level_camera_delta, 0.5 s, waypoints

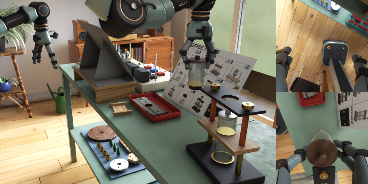R 200 252 924, 0 100 0, 95 0 30, 49, tips 0 -34 145, 12 32 147, -12 32 146. L -426 332 1253, 0 100 0, 77 0 -64, 126, tips 0 75 145, 12 -74 147, -12 -74 147. Base. Camera 525, 0 36 93, 100 0 0

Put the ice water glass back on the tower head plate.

R519444449500481500485t500520495i500484497m500484497 L500500500
